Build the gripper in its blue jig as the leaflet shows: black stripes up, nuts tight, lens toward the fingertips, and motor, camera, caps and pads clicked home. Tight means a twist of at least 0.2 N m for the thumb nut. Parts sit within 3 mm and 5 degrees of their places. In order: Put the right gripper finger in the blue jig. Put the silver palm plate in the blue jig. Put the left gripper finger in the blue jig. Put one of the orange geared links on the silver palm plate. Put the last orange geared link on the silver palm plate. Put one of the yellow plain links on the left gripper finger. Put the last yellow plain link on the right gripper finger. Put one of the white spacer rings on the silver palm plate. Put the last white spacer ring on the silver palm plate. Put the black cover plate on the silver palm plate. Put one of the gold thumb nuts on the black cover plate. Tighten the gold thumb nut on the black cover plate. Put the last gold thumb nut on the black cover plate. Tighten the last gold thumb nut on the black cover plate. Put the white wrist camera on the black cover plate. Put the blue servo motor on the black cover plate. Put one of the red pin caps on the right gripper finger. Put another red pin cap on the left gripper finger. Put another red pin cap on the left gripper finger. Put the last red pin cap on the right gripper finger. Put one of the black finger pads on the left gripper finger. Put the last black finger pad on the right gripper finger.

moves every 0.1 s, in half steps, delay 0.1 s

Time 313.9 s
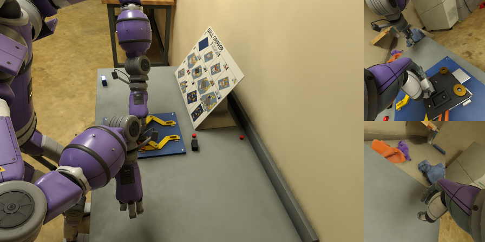C545 R482663328500600500521500402028t515525624i524568625m506569625r490540566e441602289 L472668406500600498483502599022t515473624i524435625m505436625r490457556e454561472

L496500499
L497500498
L499500497t502475491m500511496
L502500497
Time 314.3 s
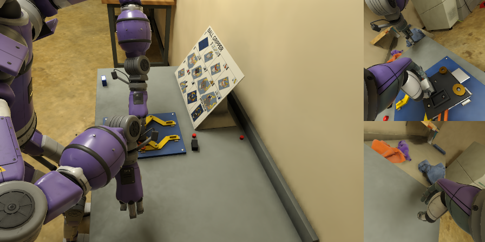C545 R482663329500600500521500402028t515525624i524568625m506569625r490540566e441602289 L472668406500600498483502599022t515473624i524435625m505436625r490457556e454561472

L502500497
L503500499
L503500502
L502500501
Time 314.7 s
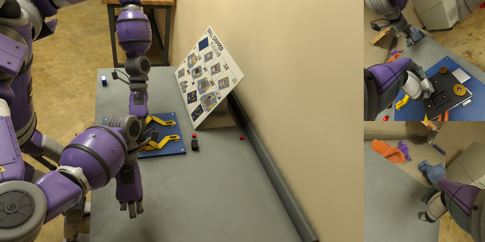C545 R482663329500600500521500402028t515525624i524568625m506569625r490540566e441602289 L472668406499600498483501599022t515473624i524435625m506436625r490457556e454561471

L499500502
L498502499
L499504497
hold
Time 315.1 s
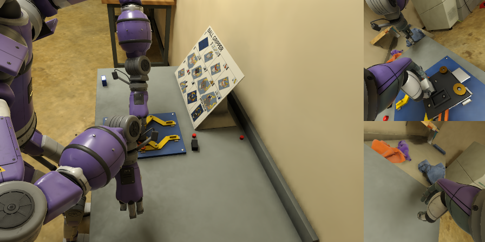C545 R482663328500600500521500402028t515525624i524568625m506569625r490540566e441602289 L472669406499600498483502599022t515473624i524435625m506435625r490457556e454561471

hold
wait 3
L500504500t502473491i498513496m500512495
L500508500t502472490
L500510500
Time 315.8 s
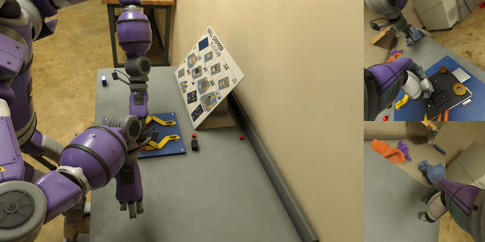C545 R482663329500600500521500402028t515525624i524568625m506569625r490540566e441602289 L472669406500600498483502599022t515473624i524435625m506435625r490457556e455562471

L500510500m499513495
L499512502
L498512499
L500512500
